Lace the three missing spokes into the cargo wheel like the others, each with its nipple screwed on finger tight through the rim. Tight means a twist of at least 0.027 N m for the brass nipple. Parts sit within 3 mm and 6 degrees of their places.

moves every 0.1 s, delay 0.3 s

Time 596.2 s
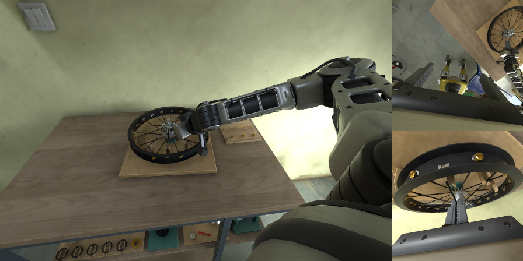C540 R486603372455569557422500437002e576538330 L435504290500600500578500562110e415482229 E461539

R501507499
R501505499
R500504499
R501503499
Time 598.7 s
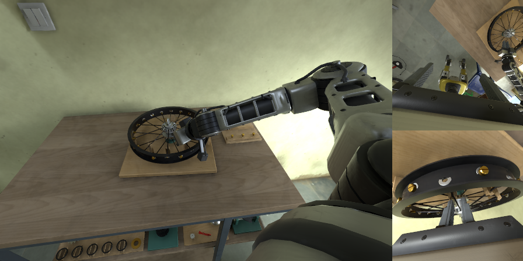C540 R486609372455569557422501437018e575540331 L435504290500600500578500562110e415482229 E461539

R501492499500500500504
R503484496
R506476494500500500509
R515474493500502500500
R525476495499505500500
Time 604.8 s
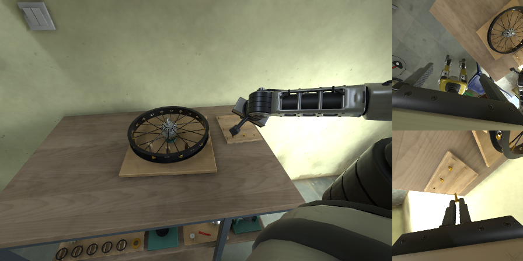C540 R549597385510569572414469541009e600536311 L435503290500600500578500562110e415482229 E461539

R443496475511537532500e436499536
R443498476512537532500
R443500475512537532500
R443500474512536532500e430515513
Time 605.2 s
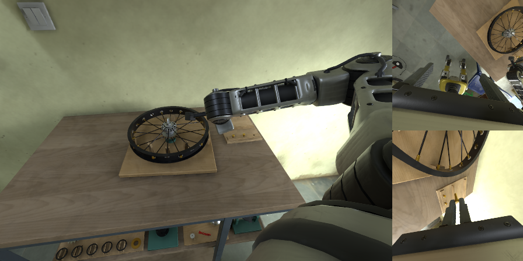C540 R524591375518567572469435569009e580535328 L435504290500600500578500562110e415482229 E461539

R446503474513534530500e430507505 Le499499500
R449506476513532528500e432497499
R452512478513529526500e433493492
R454517479514526525500e436495486
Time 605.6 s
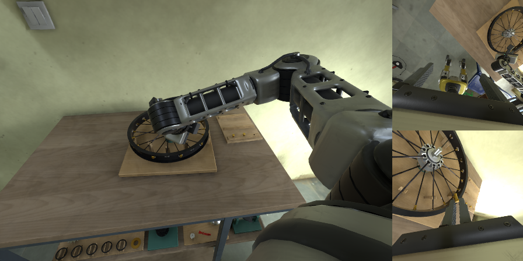C540 R496589363528565571547426548009e550538338 L435503290500600500578500562110e416481229 E461539

R457519481514525524500e440498481
R459520482514525523500e446502477
R460519482514525523500e448503472
R461518482513524523500e452505469
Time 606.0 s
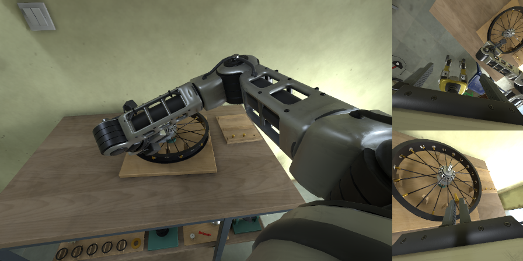C540 R475595353535562570585447504009e521538336 L435504290500600500578500562110e415482229 E461539

R466518487512520520500e463512471
R475518494509516516500
R487517503506510510500
R497515508503505505500
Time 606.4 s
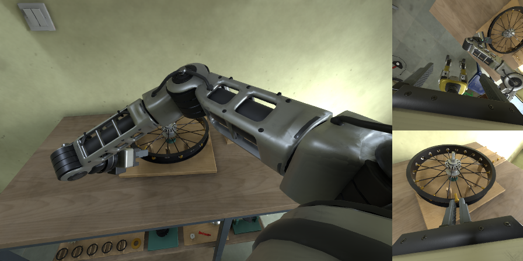C540 R460603347541560569591476467009e498540324 L435504290500600500578500562110e415482229 E461539

R502511508
R503507505
R502503503
R501501501500500500500
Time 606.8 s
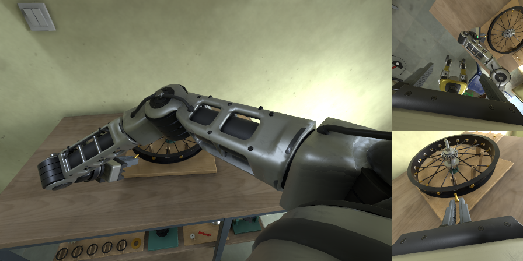C540 R451611346544560567584499446009e491547317 L435504290500600500578500562110e415482229 E461539

R500500500
hold
R500500500
R501500502
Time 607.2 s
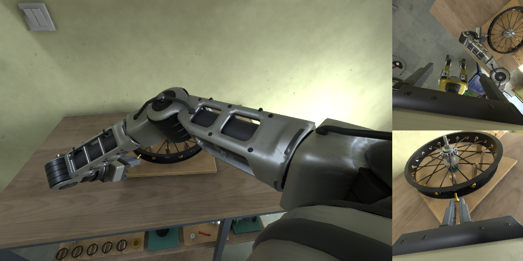C540 R452613347544560567584500446009e492548317 L435504290500600500578500562110e415482229 E461539

R503499505
R503499506
R502499505
R502499504
R503499504
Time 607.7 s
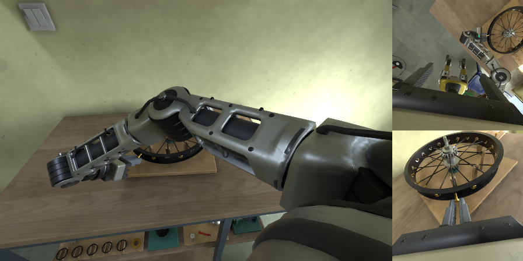C540 R452613348544560567584500446009e492547318 L435504290500600500578500562110e415482229 E461539

hold
R502499500
R502499499
R503499499
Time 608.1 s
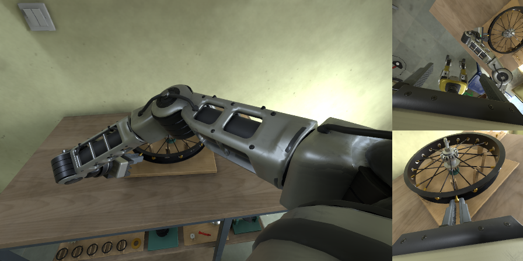C540 R453612350544560567584500446009e493547319 L435504290500600500578500562110e415482229 E461539

hold
hold
R503499501
R503499504
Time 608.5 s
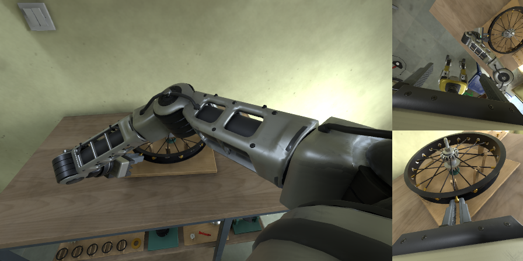C540 R454612350543560568585500447009e494547320 L435504290500600500578500562110e415482229 E461539

R503499505
R503499504
R502499502
hold
hold
